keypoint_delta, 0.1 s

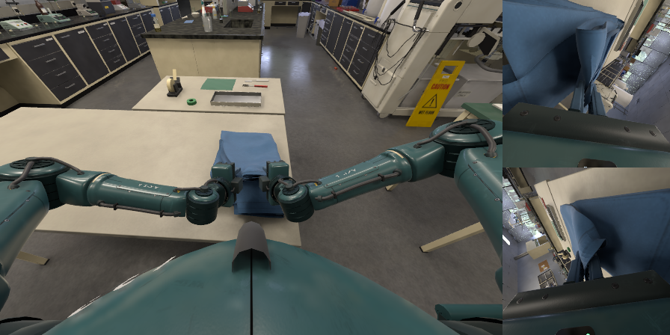R 50 409 350, -20 51 84, 2 86 -51, 10. L -46 409 346, 26 49 83, -2 -86 51, 9. Base. Head 0 48. Camera 533, 0 74 67, 100 0 0

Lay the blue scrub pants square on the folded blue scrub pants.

R501513491500500501500493506 L501514490499501500499493505 B500500500
